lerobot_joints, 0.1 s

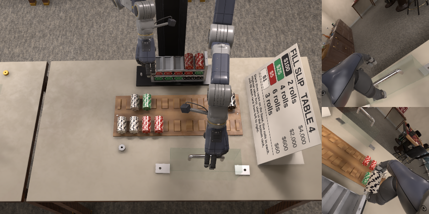R joints -2 -12 -31 128 -24 -84 25, 343 -85 194, 0 0 -100, 100 1 0, 60, tips 16 10 124, 24 85 125, 7 86 125, -10 42 56, -22 42 51. L joints -7 59 0 44 -4 -67 7, 726 124 243, 0 0 -100, -100 2 0, 82, tips 15 2 124, 23 -95 125, 7 -95 125, -10 -40 65, -21 -39 59. Torso joints 753. Base. Camera 1061 -5 1303, -43 -3 -90, -1 100 -3
{"right_j1.pos": -2.1, "right_j2.pos": -12.2, "right_j3.pos": -30.8, "right_j4.pos": 128.5, "right_j5.pos": -23.9, "right_j6.pos": -84.3, "right_j7.pos": 25.3, "right_grip.pos": 63, "right_thumb_x.pos": 15.6, "right_thumb_y.pos": 10.1, "right_thumb_z.pos": 124.3, "right_index_x.pos": 23.9, "right_index_y.pos": 85.3, "right_index_z.pos": 125.2, "right_middle_x.pos": 6.6, "right_middle_y.pos": 85.6, "right_middle_z.pos": 125.1, "right_ring_x.pos": -10.4, "right_ring_y.pos": 42.4, "right_ring_z.pos": 55.8, "right_little_x.pos": -21.7, "right_little_y.pos": 41.6, "right_little_z.pos": 50.7, "left_j1.pos": -7.3, "left_j2.pos": 59.1, "left_j3.pos": -0.2, "left_j4.pos": 44.2, "left_j5.pos": -3.9, "left_j6.pos": -66.6, "left_j7.pos": 6.8, "left_grip.pos": 85, "left_thumb_x.pos": 15.1, "left_thumb_y.pos": 1.7, "left_thumb_z.pos": 124.5, "left_index_x.pos": 23.5, "left_index_y.pos": -95.0, "left_index_z.pos": 125.4, "left_middle_x.pos": 6.5, "left_middle_y.pos": -94.9, "left_middle_z.pos": 125.3, "left_ring_x.pos": -9.5, "left_ring_y.pos": -40.0, "left_ring_z.pos": 65.5, "left_little_x.pos": -21.1, "left_little_y.pos": -39.0, "left_little_z.pos": 59.3, "t1.pos": 753.5, "forward.pos": 0.0, "left.pos": 0.0, "turn_left.pos": 0.0}

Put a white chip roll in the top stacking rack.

{"right_j1.pos": -6.8, "right_j2.pos": -10.6, "right_j3.pos": -38.3, "right_j4.pos": 127.0, "right_j5.pos": -30.4, "right_j6.pos": -88.6, "right_j7.pos": 35.0, "right_grip.pos": 47, "right_thumb_x.pos": 17.3, "right_thumb_y.pos": 34.9, "right_thumb_z.pos": 120.4, "right_index_x.pos": 22.8, "right_index_y.pos": 71.8, "right_index_z.pos": 124.3, "right_middle_x.pos": 6.4, "right_middle_y.pos": 74.2, "right_middle_z.pos": 123.3, "right_ring_x.pos": -10.2, "right_ring_y.pos": 42.3, "right_ring_z.pos": 55.7, "right_little_x.pos": -21.0, "right_little_y.pos": 41.0, "right_little_z.pos": 51.5, "left_j1.pos": -7.3, "left_j2.pos": 59.1, "left_j3.pos": -0.2, "left_j4.pos": 44.2, "left_j5.pos": -3.8, "left_j6.pos": -66.6, "left_j7.pos": 6.8, "left_grip.pos": 85, "left_thumb_x.pos": 15.2, "left_thumb_y.pos": 1.2, "left_thumb_z.pos": 124.5, "left_index_x.pos": 23.4, "left_index_y.pos": -95.1, "left_index_z.pos": 125.4, "left_middle_x.pos": 6.5, "left_middle_y.pos": -94.8, "left_middle_z.pos": 125.2, "left_ring_x.pos": -9.6, "left_ring_y.pos": -40.1, "left_ring_z.pos": 65.3, "left_little_x.pos": -20.9, "left_little_y.pos": -39.2, "left_little_z.pos": 58.5, "t1.pos": 753.6, "forward.pos": -0.2, "left.pos": 0.0, "turn_left.pos": 0.0}
